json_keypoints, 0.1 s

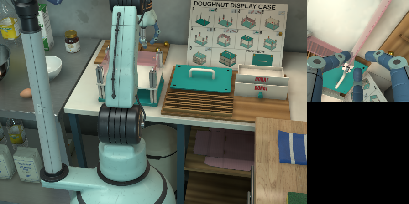R 554 34 206, 0 0 -100, 100 -2 0, 31, tips 0 -24 147, 20 12 146, -20 12 147. Base. Camera -945 -283 1088, 77 15 -61, 17 -99 -3
{"arm": {"points": [554.2, 33.4, 326.3, 528.7, 34.2, 206.3, 579.6, 33.3, 206.3], "thumb": [0.0, -23.7, 146.8], "index": [20.2, 11.7, 146.5], "middle": [-20.1, 11.7, 146.5]}, "base": [0.0, 0.0, 0.000]}

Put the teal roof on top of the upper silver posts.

{"arm": {"points": [552.0, -2.7, 325.3, 523.5, -2.2, 205.3, 580.2, -3.2, 205.3], "thumb": [0.0, -26.7, 146.8], "index": [23.2, 13.7, 146.5], "middle": [-23.1, 13.7, 146.5]}}
